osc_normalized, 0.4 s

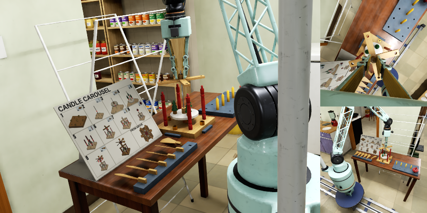R 441 -539 262, 0 0 -100, -99 -16 0, 21. Base. Camera -14 801 579, 37 -87 -31, -93 -36 -11

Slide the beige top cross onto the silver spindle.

[-0.002, 0.000, -0.178, 0.000, 0.000, 0.000, 1.00, 0.000, 0.000, 0.000]
